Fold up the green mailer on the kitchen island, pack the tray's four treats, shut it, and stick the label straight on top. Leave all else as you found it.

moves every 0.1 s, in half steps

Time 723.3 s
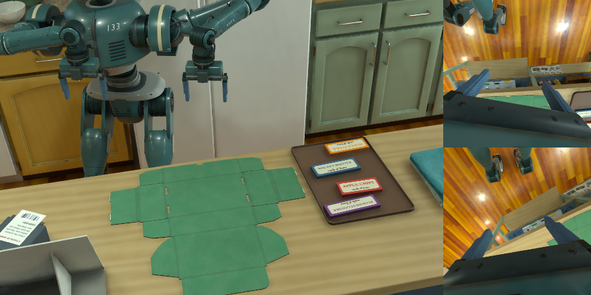C536 R386722628500600500599500488110e313680638 L478734639500600501599500488110e520673701

hold
R500496500 L500496500
R500484500e500484500 L500484500e500484500
R500468500e500468500 L500468500e500466500
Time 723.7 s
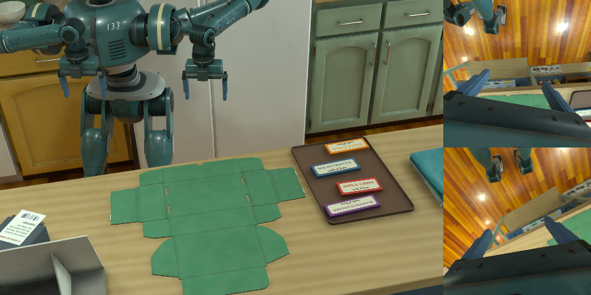C536 R386719628500600500599500488110e313679638 L478732639500600501599500488110e520672701

R500456500e500456500 L500456500e500456500
R500448500e502452500 L500448500e500456500
R500448500e502452500 L500448500e500456500
R500454500e500454500 L500454500e500456500
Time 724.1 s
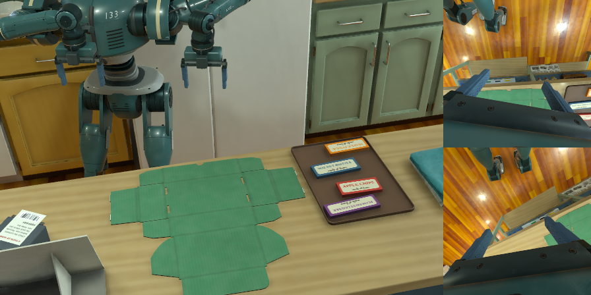C536 R386710628500600500599500488110e313669639 L478722639500600501599500488110e520662701

R500456500e500456500 L500456500e500456500
R500458500e500456500 L500456500e500456500
R500456500e500456500 L500456500e500456500
R500456500e500456500 L500456500e500456500
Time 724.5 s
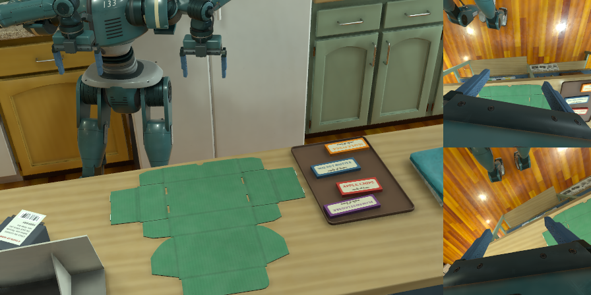C536 R386699628500600500599500488110e313659639 L478711639500600501599500488110e520653701

R500462500e500460500 L500462500e500456500
R500476500e498470498 L500476500e500462498
hold
hold
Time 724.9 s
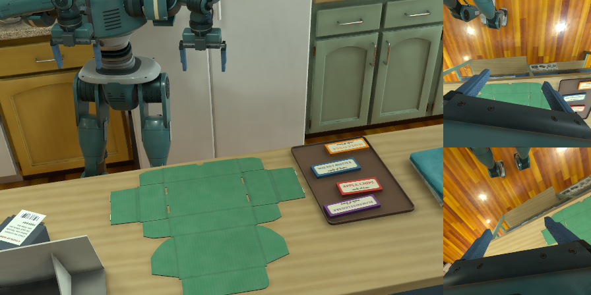C536 R386695628500600500599500488110e313653638 L478707639500600501599500488110e520645701

hold
hold
hold
L479516469496500500460
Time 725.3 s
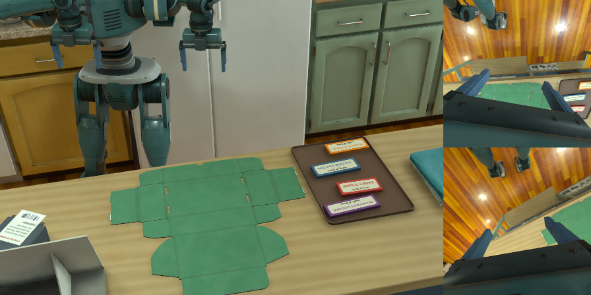C536 R386695628500600500599500488110e313653638 L478707639500600500599500488110e520646701

L458532442494502500460
L458534442494502502460
L472524459496498502460
L475516467496498502460e493648428
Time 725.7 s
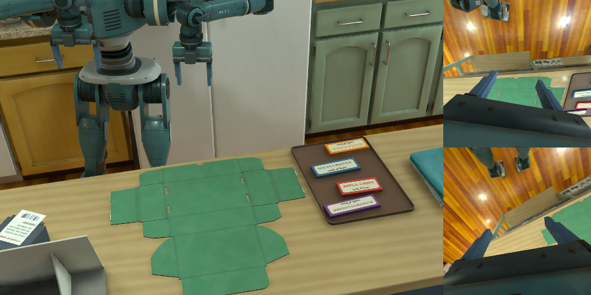C536 R386695628500600500599500488110e313653638 L470714628499600497599501488078e524669683

L475518467496500502460e480608439
L469516461494502500460e476572443
L466520457494502500460e474552445
L450536436492500500460e461552430
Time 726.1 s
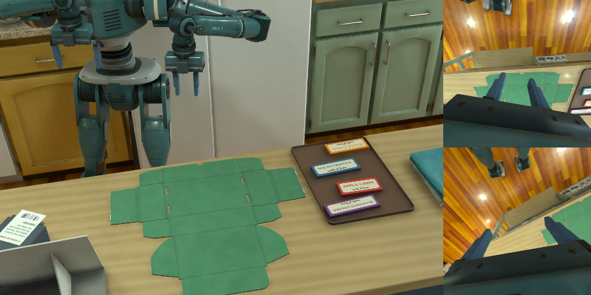C536 R386695628500600500599500488110e313653638 L463718619499600493599500487042e519687671

L430552407490502502460e445552412
L416558393488502502463e435546409
L412560393486502501500e425548415
L412560395486502501500e421550427
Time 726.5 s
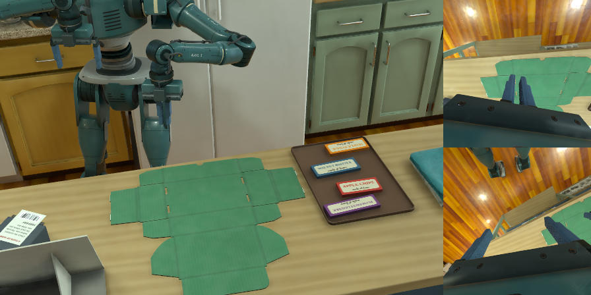C536 R386695628500600500599500488110e313653638 L446731596498599485599500486006e506698652

L414560395486502503500
L418558395486500503500
L424558399488500504500
L439548416488502502500
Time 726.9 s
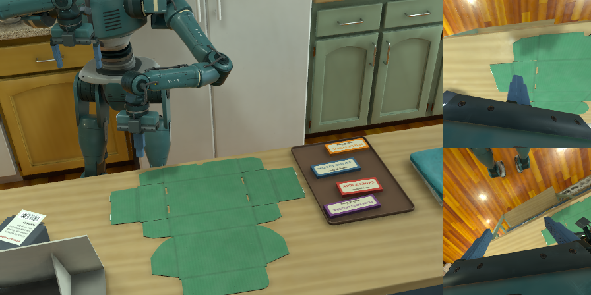C536 R386695628500600500599500488110e313653638 L431741577497597478599500485000e487706639

L454536436490502502500
L475518465
hold
hold
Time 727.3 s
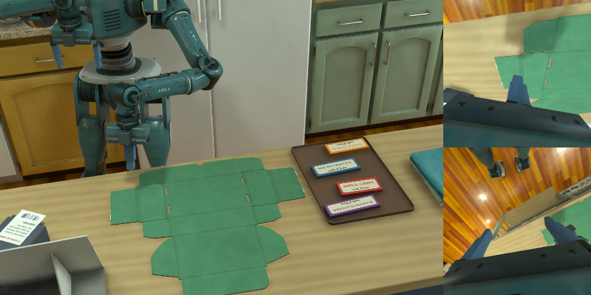C536 R386695628500600500599500488110e313653638 L424746568496596474599500484000e479707635

hold
hold
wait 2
R504502502502502498500
R510504506504506492500
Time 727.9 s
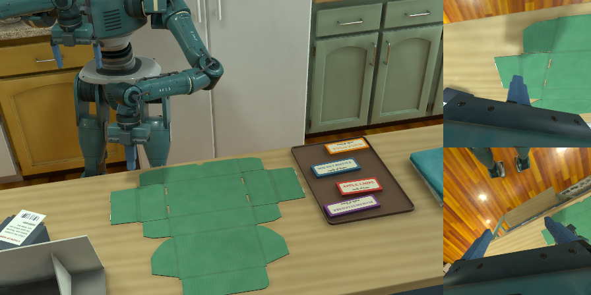C536 R386695628500600501599500487110e313653638 L425746568496596473599500484000e480707635

R518504511508512488500e496504500
R525504515515516485500e492502502
R533504517519520479500e492512500
R539502520523526475500e488518500
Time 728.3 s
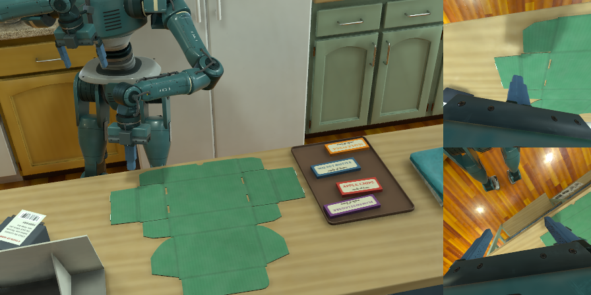C536 R391696632513599510596490475110e311655638 L425746568496596473599500484000e480707635

R547498522527532471500e488518500
R553492524533538467500e484520501
R557484524541544466500e484524501
R561474518549548464500e484526501
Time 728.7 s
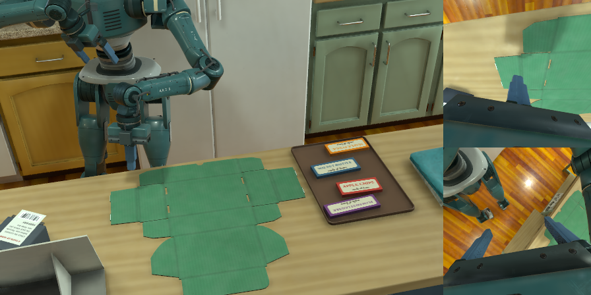C536 R403694637539588526582479446110e309659638 L425746568496596474599500484000e480707635

R564462510555554464500e482532501
R560452500561556464500e480530503
R556442488569560463500e478532505 L500502500
R551434470579564463500e480536505
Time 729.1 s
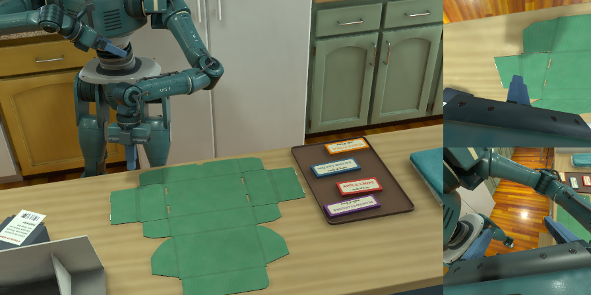C536 R416684637573558536547496412110e305665639 L425746568496596473599500485000e480707635

R542430450587564463500e478540507
R529432425593566464500e478540507
R514438404601566464500e480540509
R494448384608566462500e478536511
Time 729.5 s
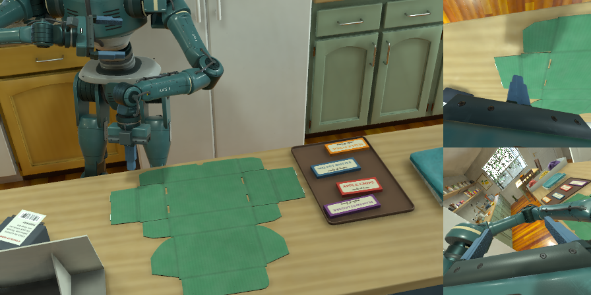C536 R423669622597515519508554416110e301673640 L425746568496596473599500485000e480707635

R473466367610564460500
R454490354612564458500
R434516349614564456500
R416548353614564454500
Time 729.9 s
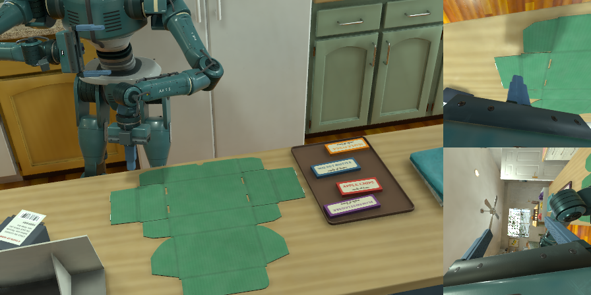C536 R414666591595489471506598483110e296681643 L425746568496596473599500484000e480708635

R401576362612564452500
R389602378608564452500e481532519
R378626399606568452500e479526521
R375642427600570454500e485532519
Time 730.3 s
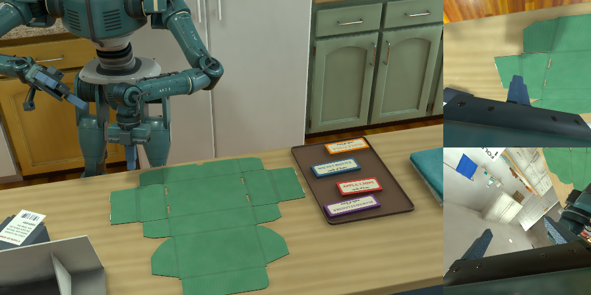C536 R391687564567504426548574547110e291688647 L425746568496596473599500485000e480707635

R372652453594570458500e485532519
R377642473583570463500e489524516
R386622492571566473500
R398600508563560482500
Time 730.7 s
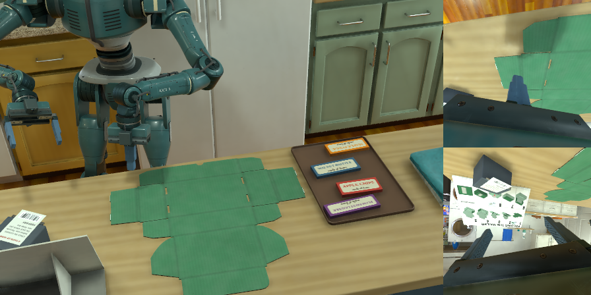C536 R364717557530543415587524543110e289694651 L425746568496596473599500484000e480707635

R409588523558554488500
R423578535556548490500
R434568543552542492500e502514504
R444558550548538494500
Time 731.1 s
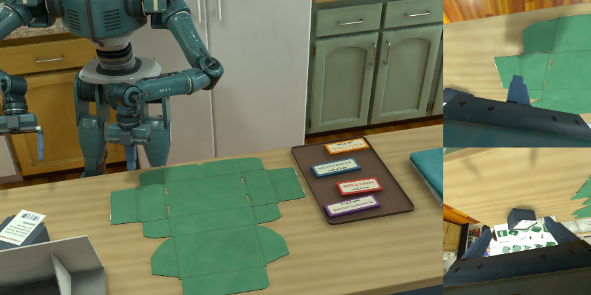C536 R347735564507574433599504514110e288696652 L425746568496596473599500484000e480707635

R456552552544532494500
R464540551540526496500
R472532549534522497500
R478524543528518499500
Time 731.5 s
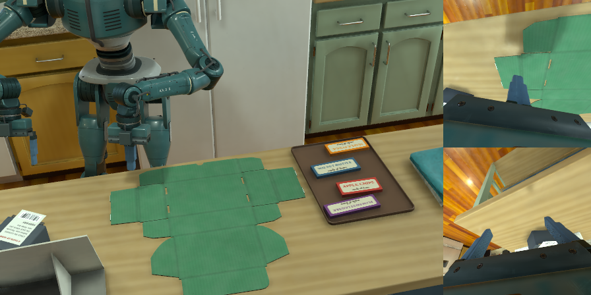C536 R338744575498591458600499494110e288697653 L425746568496596473599500484000e480707635

R485518537524514499500
R489512528520510499500
R493508520512508498500
R498504510506504500500
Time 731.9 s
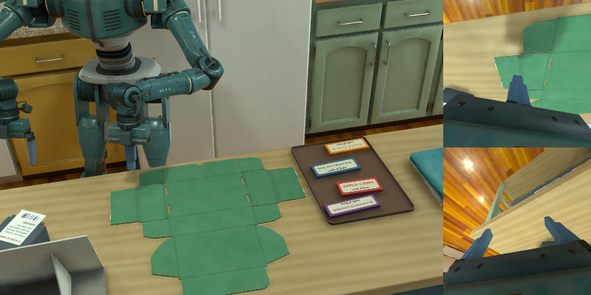C536 R336747582496596472599500485110e288698653 L425746568496596473599500484000e480707635

hold
hold
hold
B500503503
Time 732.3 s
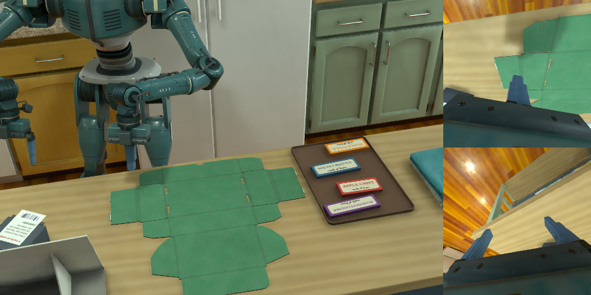C536 R336747582495596473599500485110e288698653 L425746568496596473599500485000e480707635

B501509507
B502514511
B502519514
B503524518
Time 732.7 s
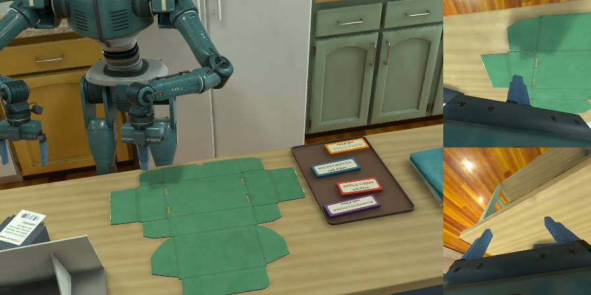C536 R347747579497596473599500488110e295698649 L436746568497596473599500488000e487707637

B503528521
B503531524
B503533526
B504535527
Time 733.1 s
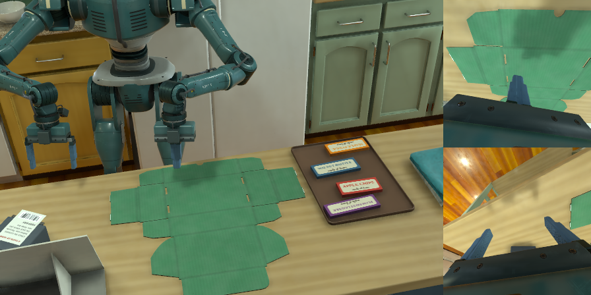C536 R371747573498596472600500496110e313698640 L461746569499596473600500495000e506707641

B504536529
B504537529
B503537529
B503536527
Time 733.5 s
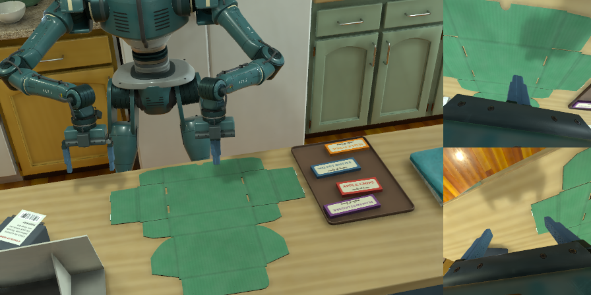C536 R399747568501596472600500504110e335698630 L489746572501596473600500504000e527707648

B503533526
B504530524
R498500500 B503527522
B503524518
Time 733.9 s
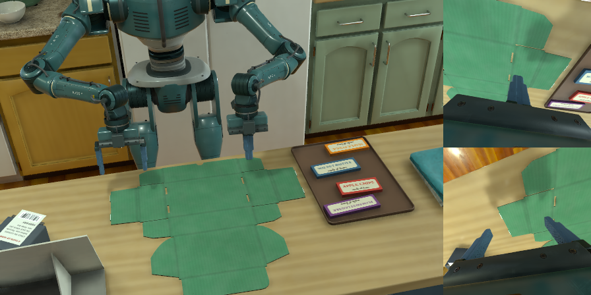C536 R419747566503596472599500511110e355698623 L509746576503596473599500510000e545707655

B502519515
B502514511
B501509507
hold
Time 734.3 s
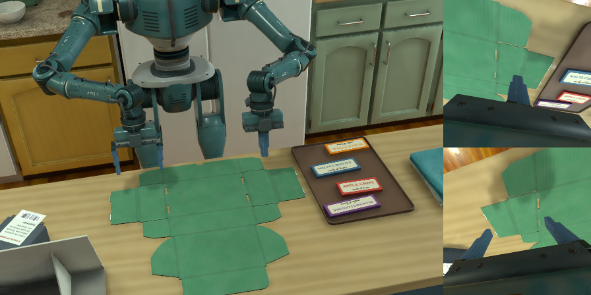C536 R431747566503596473599500514110e365698620 L521746578504596473599500514000e554707659

hold
hold
hold
hold
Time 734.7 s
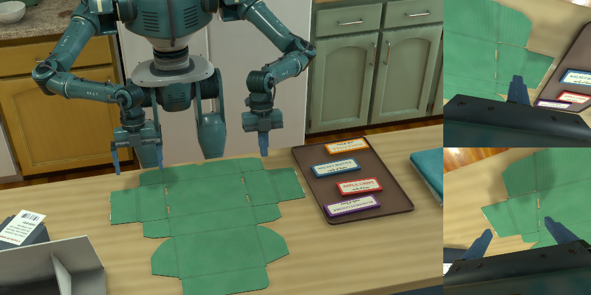C536 R431747566504596472599500514110e365698620 L520746578504596473599500514000e554707659

R500508500500500500460 L500510500500500500540
R500518500500500500460 L498518500500500500540
R502524500500500500460 L498522502500500500540
R502522500500500500460 L498522502500500500540
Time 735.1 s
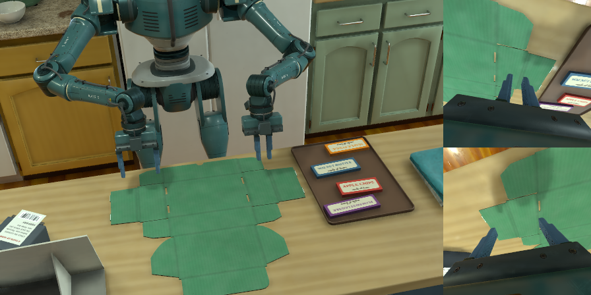C536 R431751566504596473599500514083e365699620 L520750579504596473599500514025e553708659

R502520498500500500460 L500522502500498500535
R502522498500498500460 L500522500
R502522498500498500460 L500524500
R502522498500500500460 L500526500
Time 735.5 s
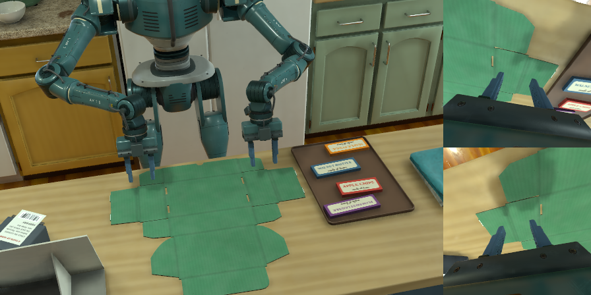C536 R432756566504596473599500515047e366701621 L520755579504596474599500515055e553710660

R500520500500500500460 L500524500
R500520500500500500460 L502522502
R498522500500500500466 L500522502
R498524500 L500522500
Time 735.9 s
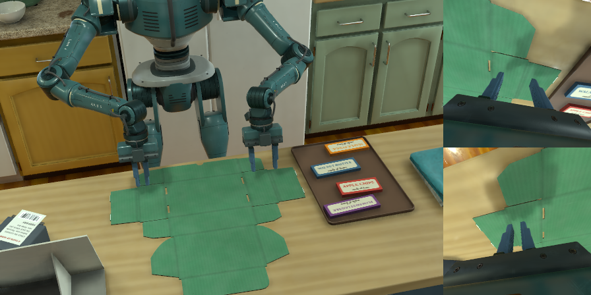C536 R431760566504596473599500515011e367703622 L520760579504596473599500515055e552712661

R498524500 L498524500
R500524500 L500526502
R500528500 L500528502
R498530500 L500528500
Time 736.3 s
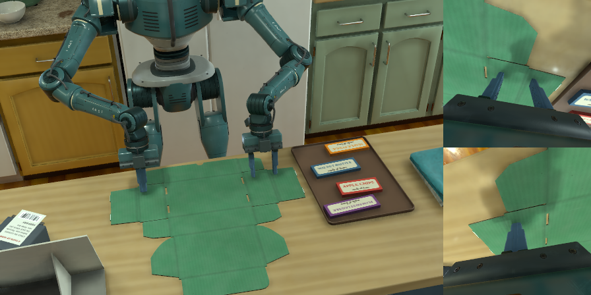C536 R431765566504596473599500515000e367705622 L520765579504596474599500515055e551714662

R498520500 L500518500
R498510502 L500512502
R494510510 L494512512502498500500
R489510522502498500500 L487512526
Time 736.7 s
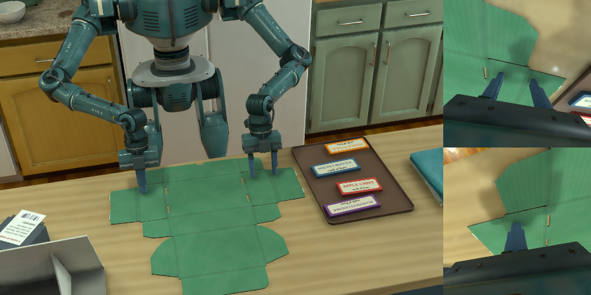C536 R431766566504596472599500515000e367706623 L520766580504596472599500516055e551715662

R481512537 L476514541
R474514547502498500500e459500518 L472514551
R470512555 L470516559504498500500
R468512557504498502500 L472518561
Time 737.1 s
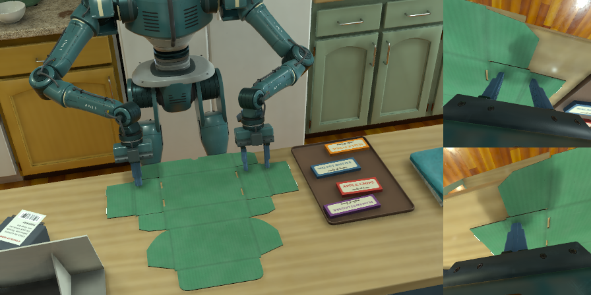C536 R426766575506596471599499517000e358706627 L514766589505596472599500517055e554717667

R470514555 L472516563504498500500e513508527
R472516551 L474516561
R474516543 L476514553
R479516535506498502500 L480512541
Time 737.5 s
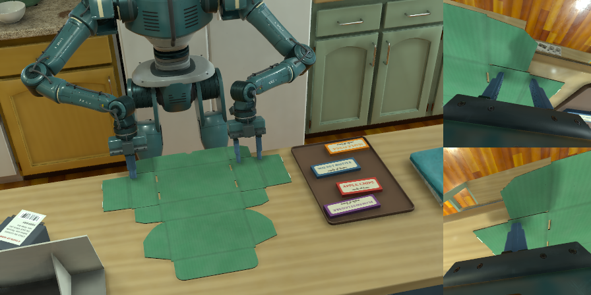C536 R421766584506595471598499517000e351705631 L509766600505596471598500518055e556718672

R485516523 L489512528
R491510514504500502500 L495506514
R496482510 L498478506
R501454514500500502500 L494446500504504500500
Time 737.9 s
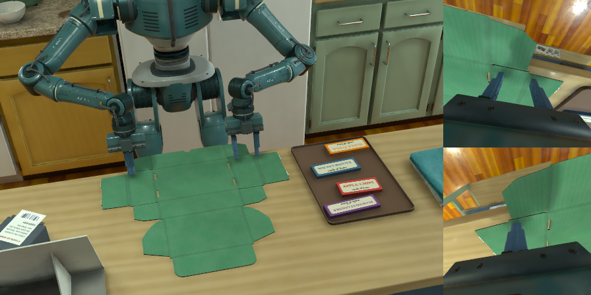C536 R420764586505596472598500518000e349705632 L508763602505596473599500517055e556718672

R522444541490500500500 L483436481506524498500
R543462578482500497500 L469456469510548494500
R552482596478500497500e512522502 L463472461510560492500
R554490600474500495500e526534501 L461482460510564492500
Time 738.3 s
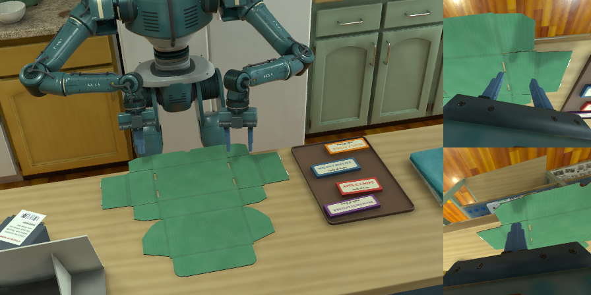C536 R429756603507591459598501518000e349706633 L502754595500598479598496482055e553713663

R554492600474500495500e542546500 L461484460510564494500
R554492594476500495500e556552498 L460484460510564494500
R545492580480500495500 L461484460510562492500
R534494563484500497500 L464486459510564492500
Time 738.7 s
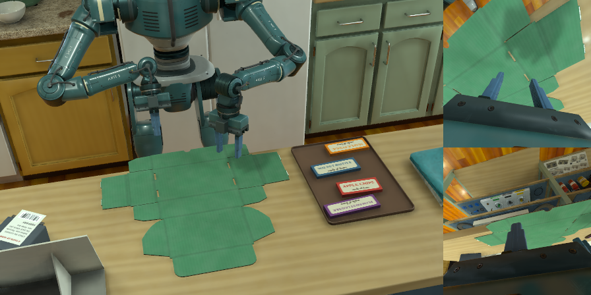C536 R438755620510583445598500518000e360716633 L494751588497599487582495443055e545707651

R517498535490500500500 L464486459508564492500
L464486457508564492500
R500502500 L464488457510564492500
L464488459510562494500
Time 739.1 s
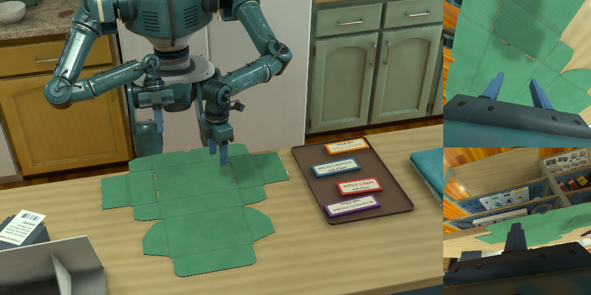C536 R440754625510581442598500518000e364719633 L485748577499600497541498409055e533700641

L469488467506552494500
L477490473504540496500
L489496486502522498500
hold
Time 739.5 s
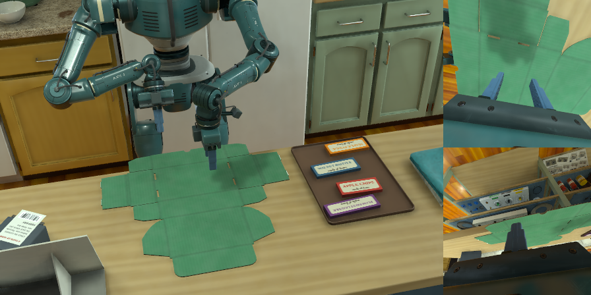C536 R440754624511581442598500518000e364719633 L481746573501600501517500402055e522695636

hold
hold
L504528498
R500506500 L506556498
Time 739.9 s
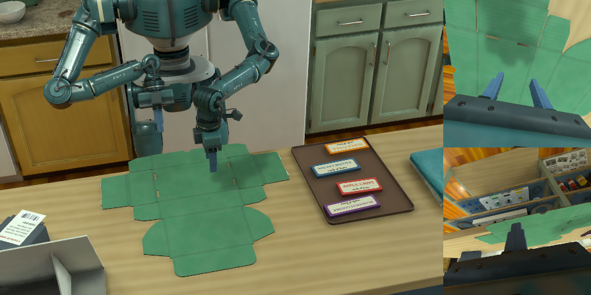C536 R440754625511581442598500518000e364719633 L482750573500600500518500402055e522696636

R504532492 L506570500500498500500
R507560484 L506568502
R509578474e494508510 L504558502
R509584466500498500500e498506506 L502544500
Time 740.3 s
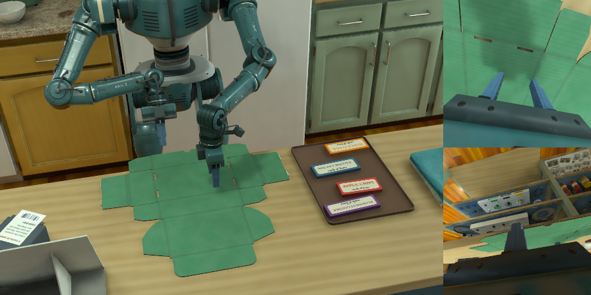C536 R442768620510581442598500518000e363721635 L483763573500600500519500402055e521702638

R510558458 L502536498
R510526458 L502532498
R507494470502500498500 L502518500
R503478486
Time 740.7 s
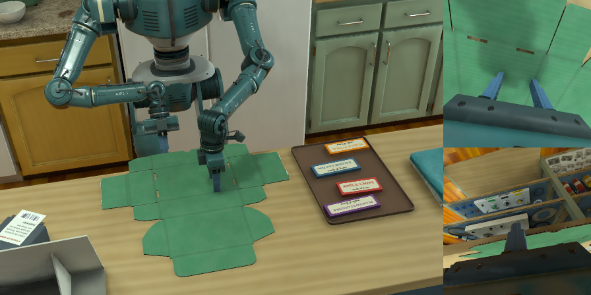C536 R444772613511581442598500519000e364721635 L483767573500600500519500402055e519703638

R500464490504500500500
R503456486506500502500
R505448476510500502500e505470474
R509446468516500503500
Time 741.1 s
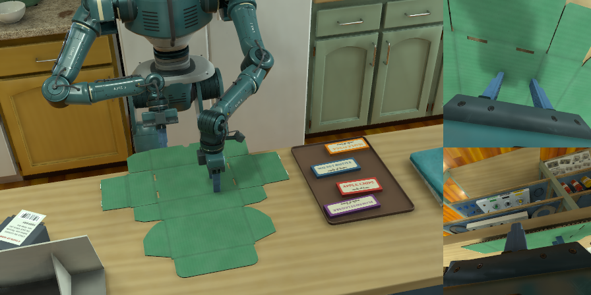C536 R444763611509585448598500519000e364717631 L483767572500600500519500402055e519703638

R512446456522500503500 L502516502
R514454451528500505500
R514466447532500505500
R512476446532500505500
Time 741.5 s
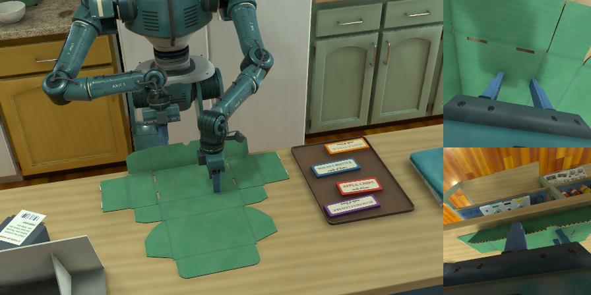C536 R446754602506594467598500519000e368710625 L483767572500600500519500402055e519703638

R510482448522500503500
R510482446510500500500
R512488442504500500500
R512496438504500502500
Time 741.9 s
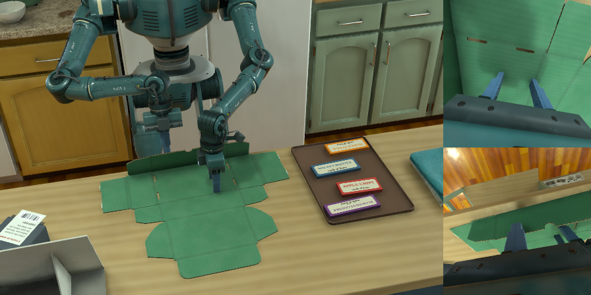C536 R448751591505597476598500519000e372706621 L483767572500600500519500402055e519703638

R510510446504500502500
R506524456504500500500
R505536464508500500500
R505542470512500502500e524502495
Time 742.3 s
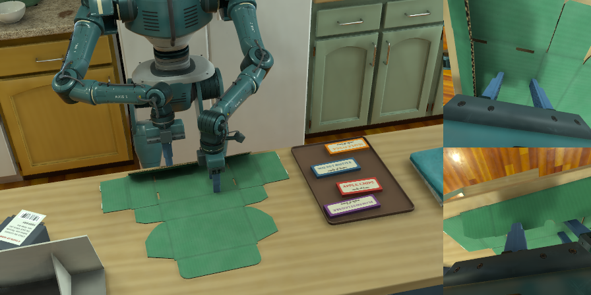C536 R450756582504598481598500519000e378706620 L483767572500600500519500402055e519703638

R503544476512500502500e524502495
R503548478510500502500
R501550482510502502500
R499550484508502502500
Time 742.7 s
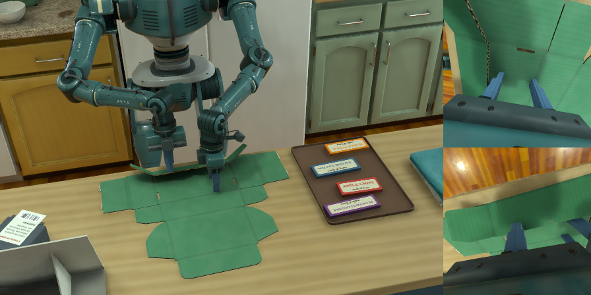C536 R451758580503599487598500519000e382705619 L483766572500600499519499402054e518703638

R499548486
hold
hold
hold
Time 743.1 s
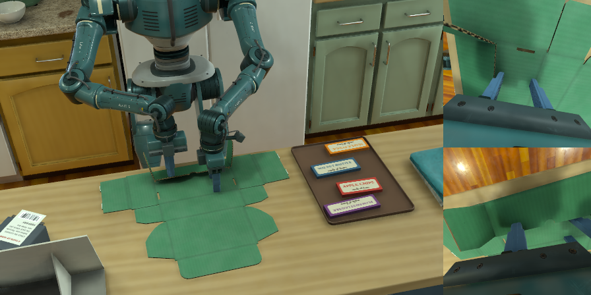C536 R451762579503599489598500519000e383706619 L483767572500600500519500402055e519703638

hold
hold
hold
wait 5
R496520498
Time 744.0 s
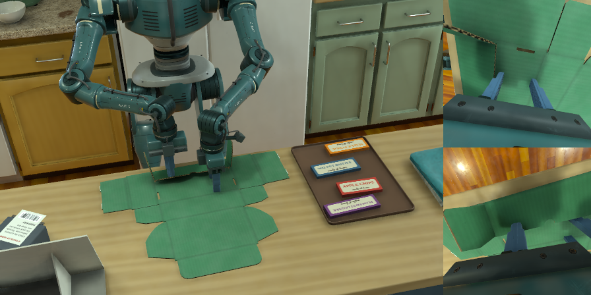C536 R451762579503599488598500519000e383706619 L483767572500600500519500402055e519703638

R494502494
R494478492
R496450492
R500430500
